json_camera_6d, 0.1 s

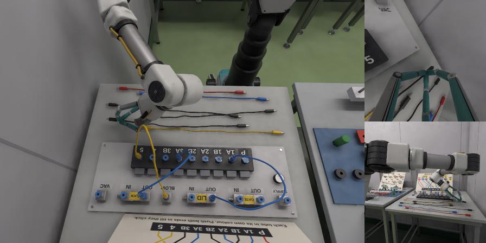R -208 -4 676, -74 26 63, -30 -95 4, 0, tips 0 -3 200, 3 5 200, -5 6 200. Base. Camera 654, -1 -43 -90
{"arm": {"position": [-0.208, -0.004, 0.676], "rotation": [-0.606, 0.158, -0.779, -0.302, -0.952, 0.042], "gripper": 0.000, "thumb": [0.000, -0.003, 0.200], "index": [0.003, 0.005, 0.200], "middle": [-0.005, 0.006, 0.200]}, "base": [0.000, 0.000, 0.000]}

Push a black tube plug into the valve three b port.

{"arm": {"position": [-0.202, -0.012, 0.663], "rotation": [-0.655, 0.109, -0.748, -0.282, -0.953, 0.108], "gripper": 0.005, "thumb": [0.000, 0.009, 0.196], "index": [-0.009, -0.005, 0.194], "middle": [0.007, -0.003, 0.194]}, "base": [0.000, 0.000, 0.000]}
